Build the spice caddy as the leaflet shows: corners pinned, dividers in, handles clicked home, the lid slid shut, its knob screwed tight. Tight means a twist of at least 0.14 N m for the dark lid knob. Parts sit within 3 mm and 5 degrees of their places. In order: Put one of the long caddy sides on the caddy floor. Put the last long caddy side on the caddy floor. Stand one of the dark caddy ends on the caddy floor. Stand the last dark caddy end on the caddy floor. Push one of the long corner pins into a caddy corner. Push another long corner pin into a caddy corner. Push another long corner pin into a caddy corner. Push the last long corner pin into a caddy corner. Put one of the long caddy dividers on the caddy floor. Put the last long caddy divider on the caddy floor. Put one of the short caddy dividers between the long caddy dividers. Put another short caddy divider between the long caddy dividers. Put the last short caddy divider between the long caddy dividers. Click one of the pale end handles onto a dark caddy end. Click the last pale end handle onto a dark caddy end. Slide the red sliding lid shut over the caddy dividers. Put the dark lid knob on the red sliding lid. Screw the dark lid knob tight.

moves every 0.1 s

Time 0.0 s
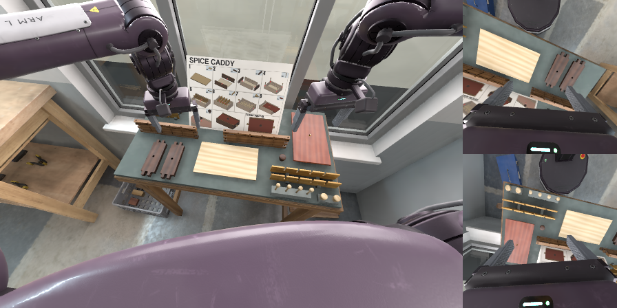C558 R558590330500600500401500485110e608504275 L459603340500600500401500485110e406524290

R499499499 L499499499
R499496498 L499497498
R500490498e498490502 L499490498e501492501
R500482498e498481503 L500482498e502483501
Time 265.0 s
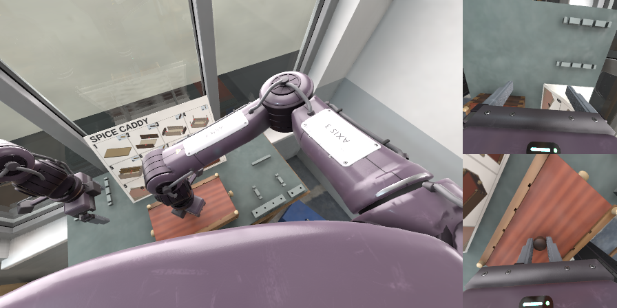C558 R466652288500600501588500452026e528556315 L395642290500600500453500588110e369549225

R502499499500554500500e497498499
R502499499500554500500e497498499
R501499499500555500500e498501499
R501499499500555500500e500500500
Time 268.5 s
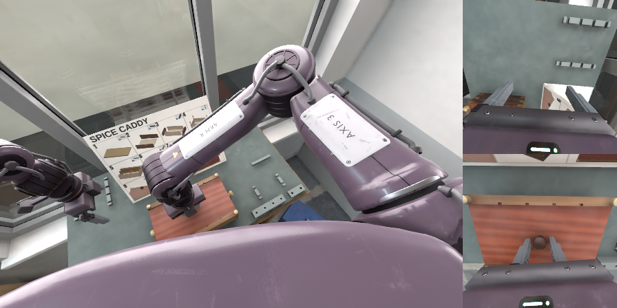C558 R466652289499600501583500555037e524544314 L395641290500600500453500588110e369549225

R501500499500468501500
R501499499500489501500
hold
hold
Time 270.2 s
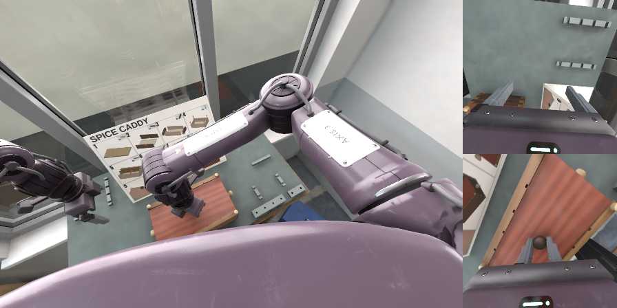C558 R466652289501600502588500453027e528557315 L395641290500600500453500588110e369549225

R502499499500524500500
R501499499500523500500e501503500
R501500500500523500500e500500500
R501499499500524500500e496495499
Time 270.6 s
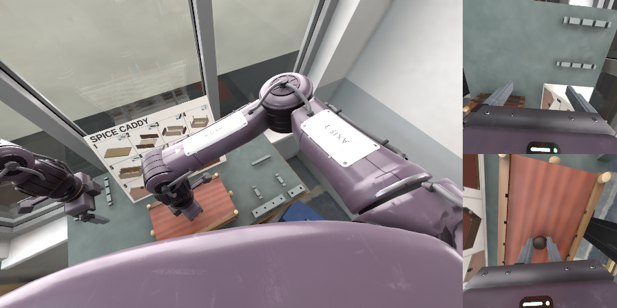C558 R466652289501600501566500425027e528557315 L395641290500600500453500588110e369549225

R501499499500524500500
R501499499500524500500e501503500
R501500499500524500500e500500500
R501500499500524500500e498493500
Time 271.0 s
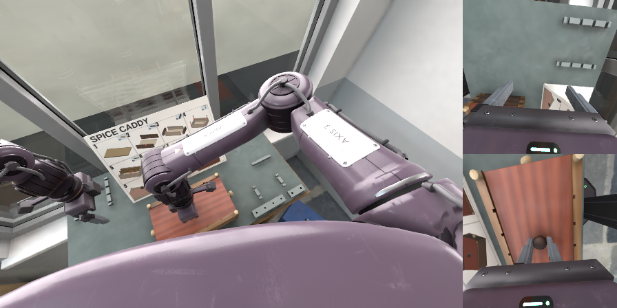C558 R466652289501600501535500406027e528556315 L395641290500600500453500588110e369549225

R502499499500524500500
R502499499500523500500
R501499499500517500500
R501500499500512500500
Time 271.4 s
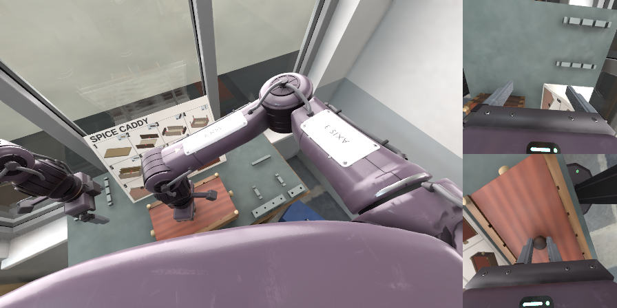C558 R466652289502600500507500400027e528557315 L395641290500600500453500588110e369549225

R501500499500509500500
R501500499500509500500
R501500499500509501500e499497500
R502499499500510501500
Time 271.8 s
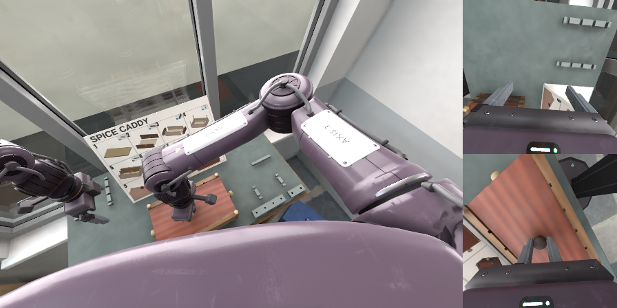C558 R466652289501600500494500400027e528557315 L395641290500600500453500588110e369549225

R502499499500515500500e496495499
R501499499500521500500
R501499499500524500500
R501499499500524500500
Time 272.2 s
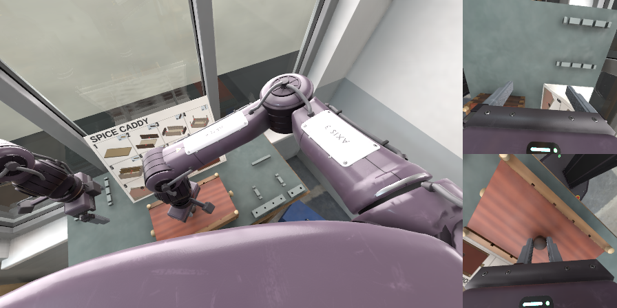C558 R466652289501600500464500407027e528557315 L395642290500600500453500588110e369549225

R501499499500524500500
R501500499500524500500e499498500
R501500499500524500500e497492500
R501499499500524500500
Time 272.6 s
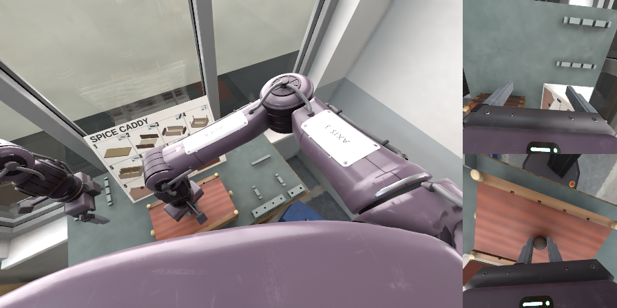C558 R466652289501600499434500425027e528557315 L395642290500600500453500588110e369549225

R501499499500525500500
R501499499500523500500
R501500499500514500500
hold
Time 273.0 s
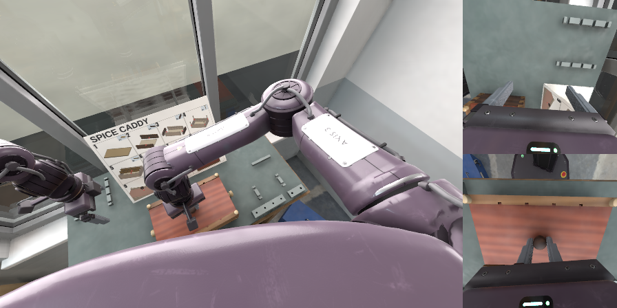C558 R466652289501600499417500445027e529560315 L395642290500600500453500588110e369549225

hold
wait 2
R501499499500501501515
R501499499500501500511
hold
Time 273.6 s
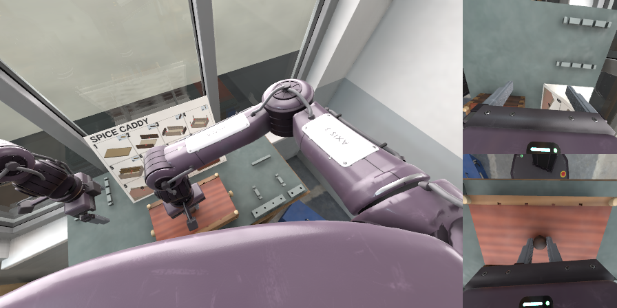C558 R466652289501600499416500445027e529560315 L395642290500600500453500588110e369549225

hold
hold
hold
hold
hold
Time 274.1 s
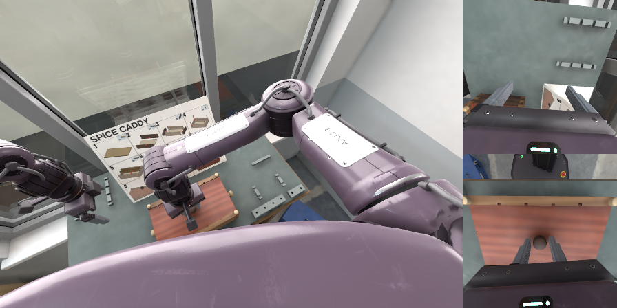C558 R466652289501600499416500446038e529560315 L395642290500600500453500588110e369549225

R502500499500476500500e496491500
R502500499500451500500
R501499499500444500500e489480498
R501499499500444500500
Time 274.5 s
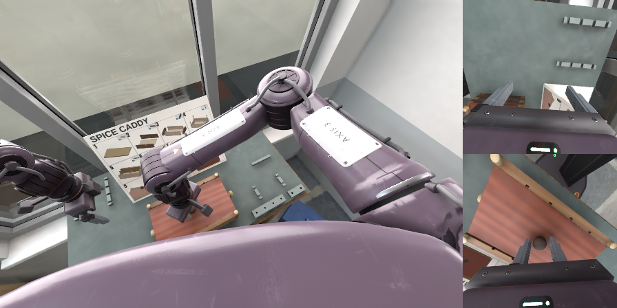C558 R466652288502600500470500405038e527554315 L395641290500600500453500588110e369549225

R501499500500444500500
R501499500500444500500e490481498
R501499500500443501500e495487498
R501499499500443501500e498494499
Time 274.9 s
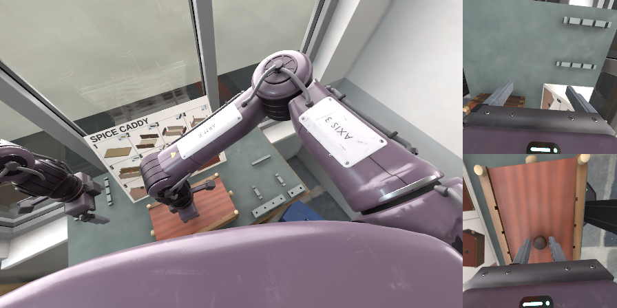C558 R466652289502600501545500411038e524546314 L395642290500600500453500588110e369549225

R502500499500444500500e499499500
R501499500501444500500e499499500
R501500500500444500500e501500501
R501500499500444500500e501501501
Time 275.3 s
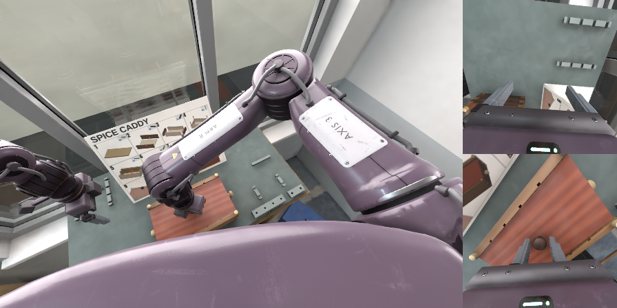C558 R466653289500600502599500487038e524546314 L395642290500600500453500588110e369549226

R501499499500444501500e501498500
R500499499500443501500e502499501
R501499499500443500500
R501499498500448500463e498498499
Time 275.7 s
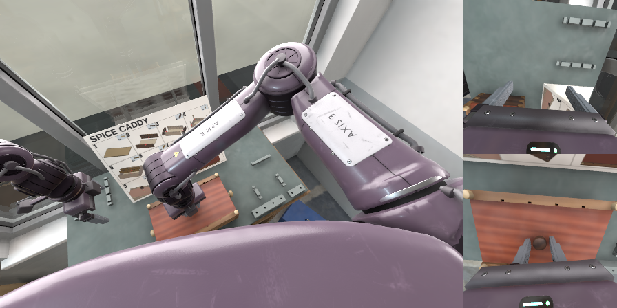C558 R466652289499600501574500568038e524544314 L395641290500600500453500588110e369549225

R501500498500468500500e503505502
hold
hold
hold
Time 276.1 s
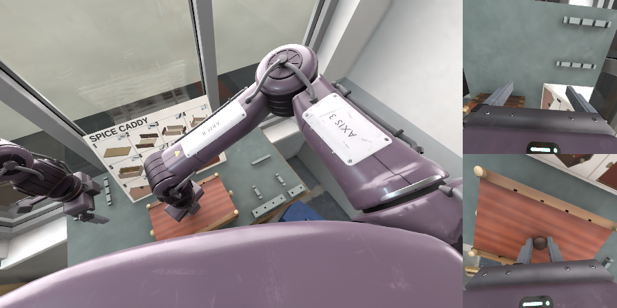C558 R466652289498600500560501580027e525545314 L395641290500600500453500588110e369549225

R501499499501500500500
hold
hold
R501499499500524500500
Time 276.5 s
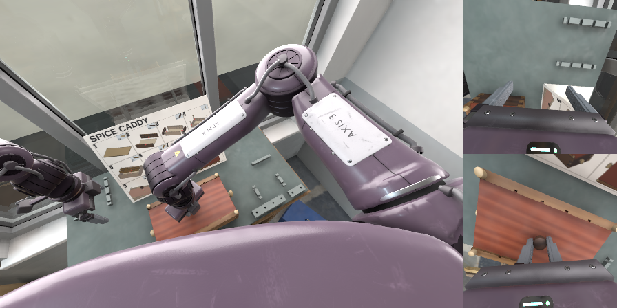C558 R466652289498600501560500580026e525544314 L395641290500600500453500588110e369549225

R501499499500548500500
R501499499500500500500
hold
hold
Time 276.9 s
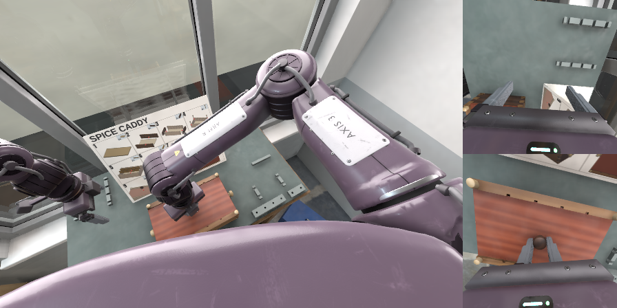C558 R466651289499600501571500570027e526547315 L395641290500600500453500588110e369549225

hold
hold
R501499499500501500500
R501499499500512500500
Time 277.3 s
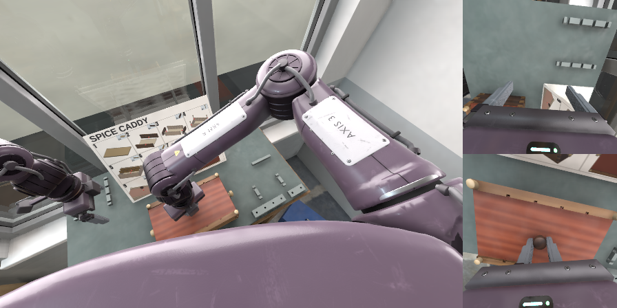C558 R466651288499600501574500568026e526547315 L395641290500600500453500588110e369549225

R502499499500523500500
R502499500500528500500
R502499500500529500500
R501499500501530500500
